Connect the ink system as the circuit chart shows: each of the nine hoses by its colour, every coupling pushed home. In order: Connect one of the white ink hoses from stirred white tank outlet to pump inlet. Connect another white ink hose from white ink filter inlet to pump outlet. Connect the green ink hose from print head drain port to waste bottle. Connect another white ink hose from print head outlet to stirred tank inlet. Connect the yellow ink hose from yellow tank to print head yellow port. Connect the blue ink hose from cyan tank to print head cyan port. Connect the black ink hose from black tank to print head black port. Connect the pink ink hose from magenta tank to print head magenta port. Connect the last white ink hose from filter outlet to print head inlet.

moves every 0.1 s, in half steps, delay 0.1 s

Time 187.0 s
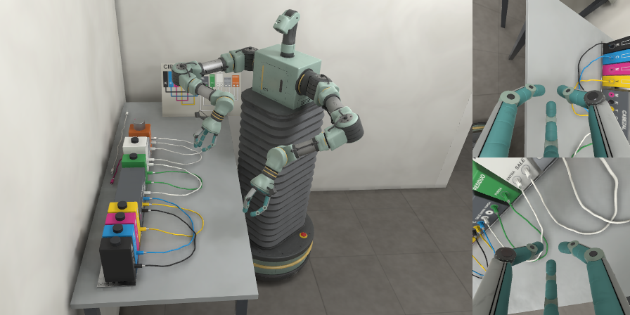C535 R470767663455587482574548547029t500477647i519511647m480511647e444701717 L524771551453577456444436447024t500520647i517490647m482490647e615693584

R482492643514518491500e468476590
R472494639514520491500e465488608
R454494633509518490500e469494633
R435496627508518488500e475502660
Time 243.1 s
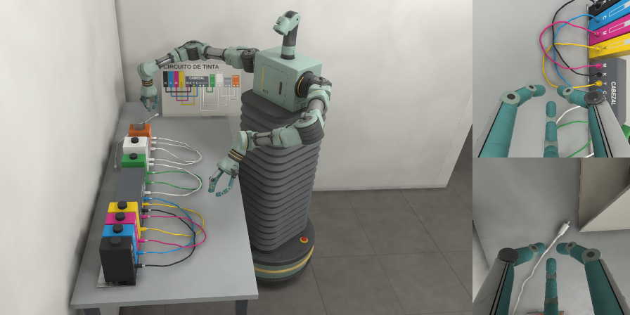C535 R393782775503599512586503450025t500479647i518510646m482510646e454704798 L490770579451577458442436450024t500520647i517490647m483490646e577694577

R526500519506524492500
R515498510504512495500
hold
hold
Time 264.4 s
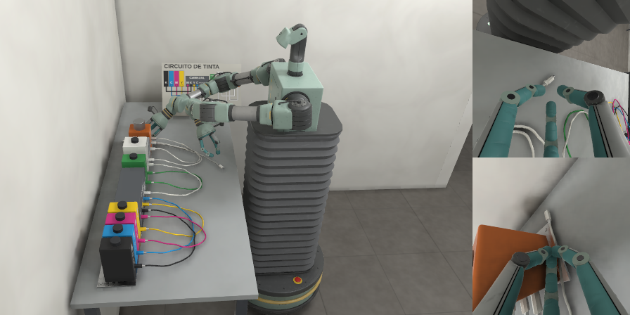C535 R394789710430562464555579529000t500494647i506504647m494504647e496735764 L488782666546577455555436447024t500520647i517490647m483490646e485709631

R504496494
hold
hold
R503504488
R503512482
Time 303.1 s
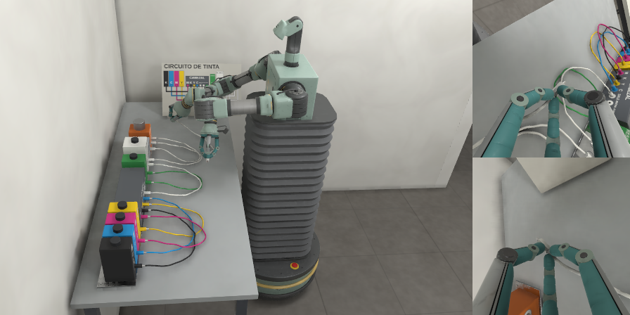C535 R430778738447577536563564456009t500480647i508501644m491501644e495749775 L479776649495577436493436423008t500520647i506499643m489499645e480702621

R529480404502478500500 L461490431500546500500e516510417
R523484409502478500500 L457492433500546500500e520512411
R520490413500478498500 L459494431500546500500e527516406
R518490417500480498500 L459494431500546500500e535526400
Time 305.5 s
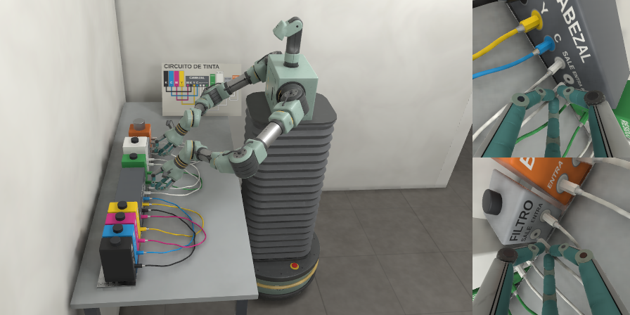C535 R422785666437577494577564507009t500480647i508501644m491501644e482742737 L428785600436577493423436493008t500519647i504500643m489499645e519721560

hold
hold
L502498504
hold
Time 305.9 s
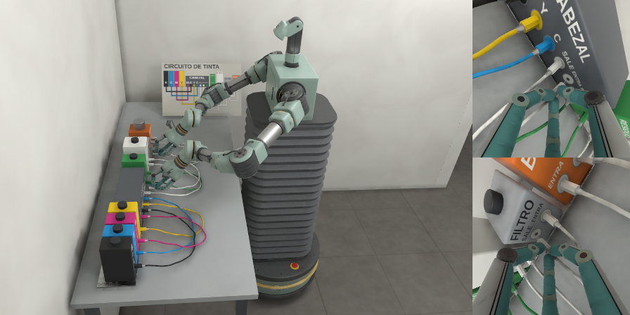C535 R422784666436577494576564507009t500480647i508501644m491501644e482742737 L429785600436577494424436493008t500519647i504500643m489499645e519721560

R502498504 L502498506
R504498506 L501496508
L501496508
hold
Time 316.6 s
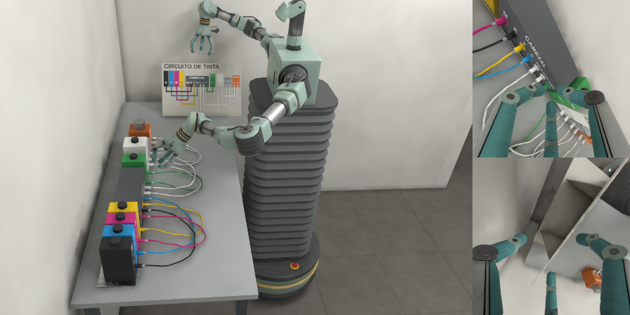C535 R460717833488599490505491401089t500448647i545526647m455526647e533680826 L432752600436577494424436493024t500520647i517490646m483490647e521695556

R504496496
hold
R505508492500502500500
R505530482
R508552473
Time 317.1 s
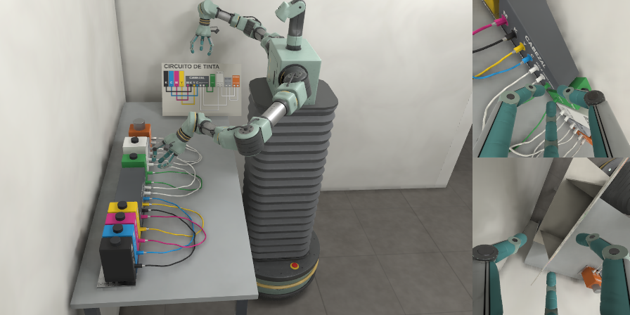C535 R460719832489599490504490401089t500448647i545526647m455526647e534680827 L432752600436577494424436493024t500520647i517490646m483490647e521695556

R508564467500502500500
R509570463
R509572461
R507568460
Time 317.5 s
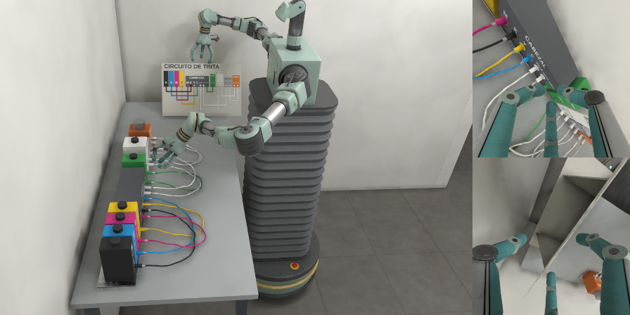C535 R461731826489599490504491401089t500448647i545526647m455526647e538680828 L432752600436577494424436493024t500520647i517490646m483490647e521695556

R507560464
R506542472
R505522482
R505506492
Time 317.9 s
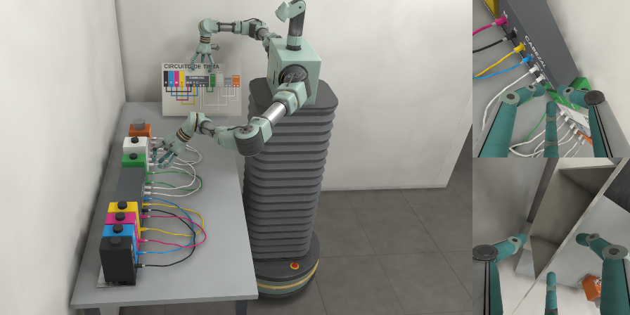C535 R461740821489599490504490401089t500448647i545526647m455526647e539681828 L432752600436577494424436493024t500520647i517490646m483490647e521695556

hold
hold
hold
R502496498t500521500i484490500m517490500
Rt500514504i485491500m516491500
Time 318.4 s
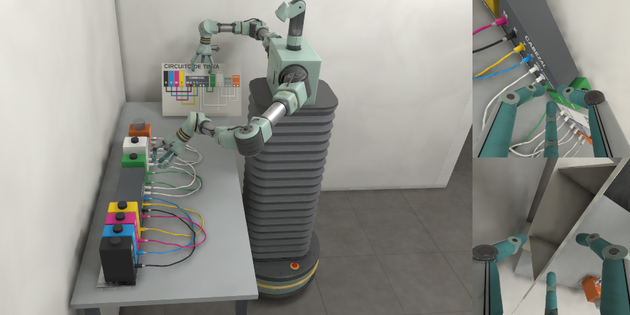C535 R461740821489599490504490401088t500448647i545526647m455526647e539681828 L432752600436577494424436493024t500520647i517490646m483490647e521695556

Rt500526498i485491500m516491500
Rt500527493i489494499m511494499
Rt500529490i491495499m507496499
Rt500524491i488492498m510493498
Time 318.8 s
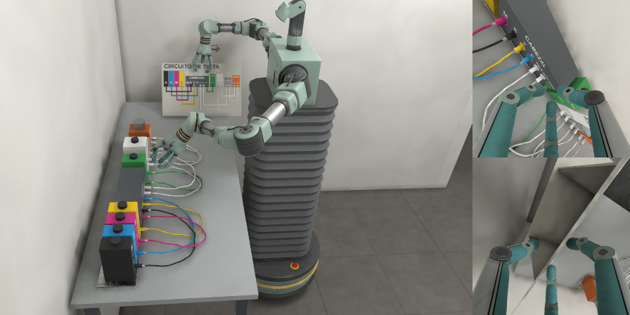C535 R461740821489599490504490401037t500485643i527517647m473516647e539681828 L432752600436577494424436493024t500520647i517490646m483490647e521695556

Rt500521492i487491498m511492498
Rt500519492i488490498m510491498
Rt500518493i492490498
Rt500518493i497488498m503490498
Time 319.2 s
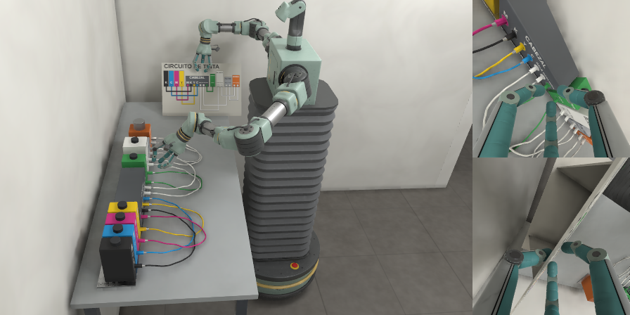C535 R461740821488599490504490401021t500496641i520516647m479515647e539681828 L432752600436577494424436493024t500520647i517490646m483490647e521695556

Rt500519490i501487496m500489496
Rt500520488i506485495m497487495
Ri511487496m492486496
R502498494
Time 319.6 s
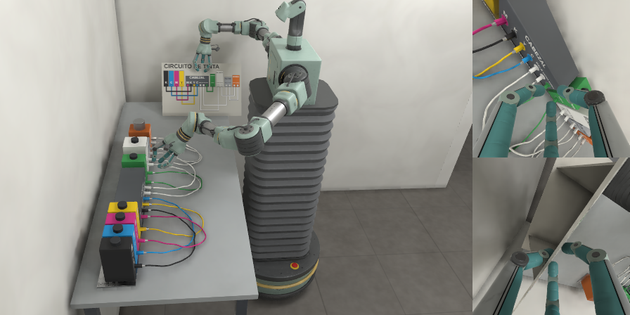C535 R461740821489599489504490401021t500498643i521516646m478516646e539681828 L432752600436577494424436493024t500520647i517490646m483490647e521695556

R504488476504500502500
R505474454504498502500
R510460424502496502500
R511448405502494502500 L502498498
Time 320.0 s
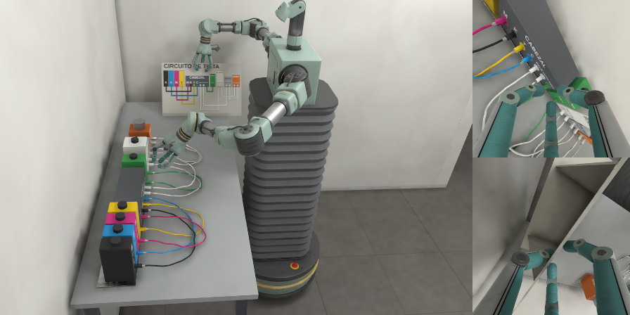C535 R462737816488599490505490401024t500499643i526515645m475515645e539680828 L432752600436577494424436493024t500520647i517490646m483490647e521695556

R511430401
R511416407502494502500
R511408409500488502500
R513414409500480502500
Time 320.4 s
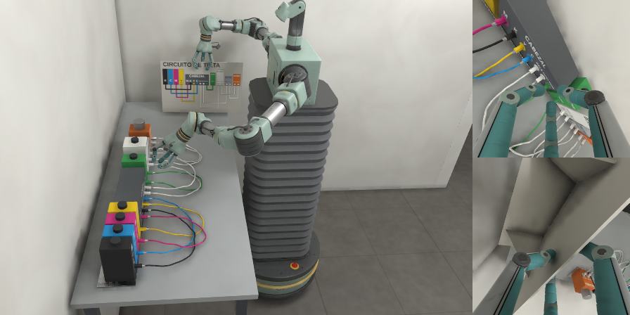C535 R463726801487599490508491401026t500501642i529514645m473513645e536680827 L432752600436577494424436493024t500520647i517490646m483490647e521695556

R515440409500470500500
R516466415500462500500
R516486419500456500500
R516494421500456500500
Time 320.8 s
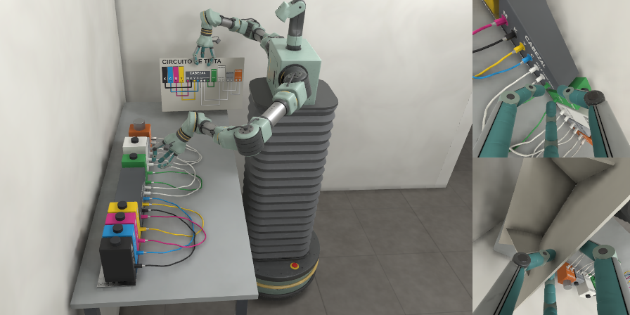C535 R465717786489599488525491404028t500500644i531514646m471513646e529682825 L432752600436577494424436493024t500520647i517490646m483490647e521695556

R516496423500456500500
R517496425500456500500
R517496425500454500500
R515496425500454500500
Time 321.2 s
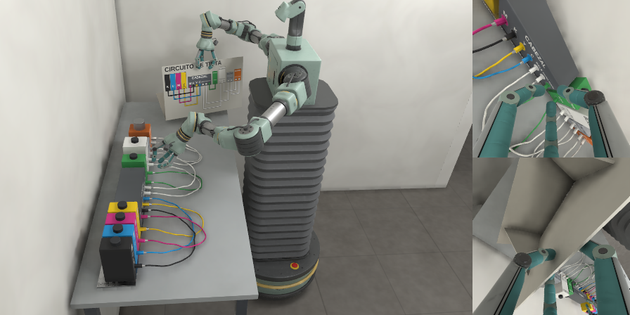C535 R468717772492599485552491415029t500501643i531514646m471513646e522685822 L432752600436577494424436493024t500520647i517490646m483490647e521695556

R513496427500454500500
R511496429500456500500
R509496430500456500500
R509496432500456500500
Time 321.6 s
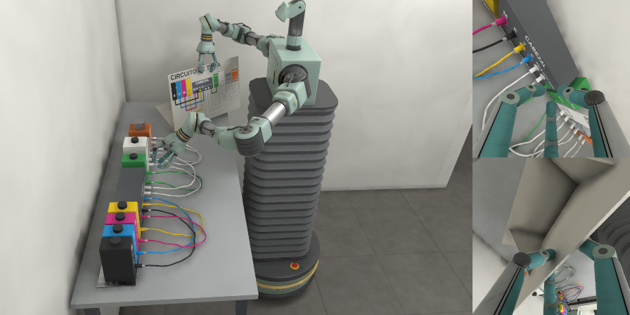C535 R469717759497599484573491432028t500500643i531514646m471513646e514687817 L432752600436577494424436493024t500520647i517490646m483490647e521695556

R509496432500456500500
R509496434498456500500e447502462
R507496434500456500500e448494464
R507494434500456500500e449490462
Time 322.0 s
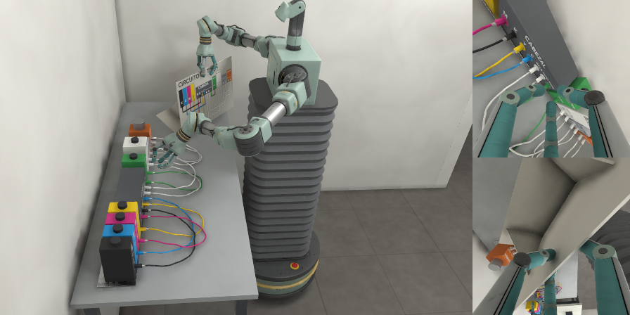C535 R470717749501599484587491451028t500500643i531514646m471513646e505688811 L432752600436577494424436493024t500520647i517490646m483490647e521695556

R505494436500454500500e445492454
R503494436500454500500e445492452
R499496436500456500500e447492452
R497496438500456500500e448494448
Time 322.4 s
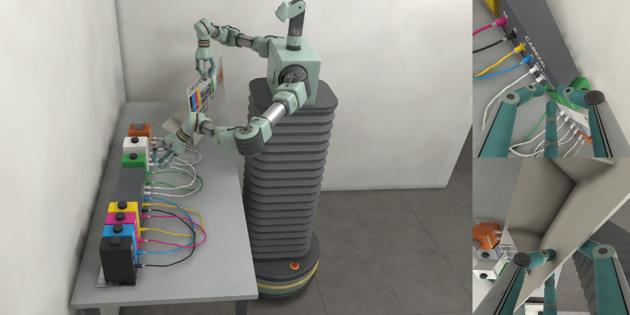C535 R471717738505599485597491476028t500500643i531514646m471513646e496686804 L432752600436577494424436493024t500520647i517490646m483490647e521695556

R495494437498456500500e450492446
R494494439498456502500e454492447
R492496439498456502500e454492443
R492496441500456502500e456492443
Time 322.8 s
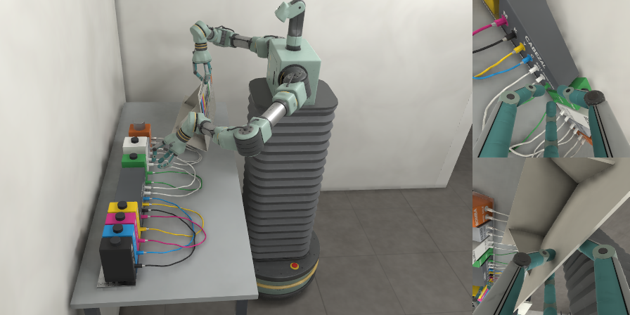C535 R469717726510599486599491505028t500500643i531514646m471513646e488684795 L432752600436577494424436493024t500520647i517490646m483490647e521695556

R492498441500456500500e456492439
R494504441500456500500e460498441
R502530450500462500500e470526448
R507554462500468502500
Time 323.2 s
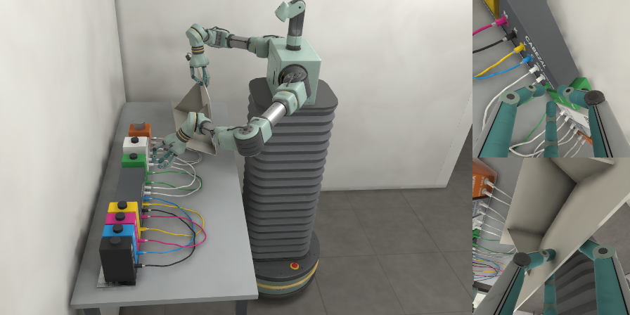C535 R468718717513599489596491528028t500500643i531514646m471513646e481684785 L432752600436577494424436493024t500520647i517490646m483490647e521695556

R511570481500480502500
R511568493
R508546501
R506522502
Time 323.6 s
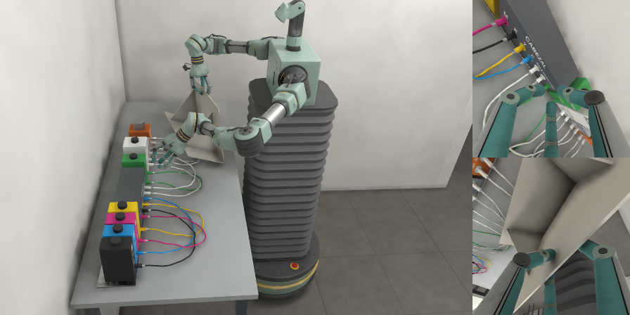C535 R469730714513599491592491539028t500500643i531514646m471513646e482694783 L432752600436577494424436493024t500520647i517490646m483490647e521695556

hold
hold
hold
R482506495
